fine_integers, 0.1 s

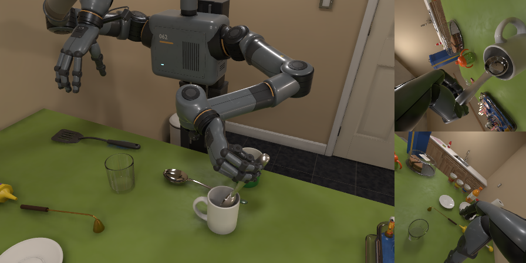R 576 -39 308, 0 0 -100, 100 0 0, 96, tips 17 -13 122, 29 106 124, 6 107 125, -18 107 121. L 614 435 195, -17 92 -35, -98 -15 10, 19, tips 18 -28 123, 25 -62 125, 6 -63 124, -14 -62 121. Camera 1158 544 628, -78 -35 -53, -42 91 2
57634,-3926,30826,-22220,-22207,13,9600,1682,-1268,12194,2905,10594,12350,560,10698,12462,-1797,10677,12109,61375,43498,19527,-15712,14506,11879,1884,1752,-2751,12345,2488,-6230,12506,560,-6340,12414,-1388,-6168,12131

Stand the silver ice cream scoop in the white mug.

57593,-3949,30854,-22219,-22208,3,9600,1682,-1267,12195,2905,10593,12350,560,10697,12462,-1797,10676,12109,61436,42700,17097,-15757,14487,11848,396,1956,-5853,11146,2295,-4295,11788,560,-5617,12137,-1388,-5614,11940
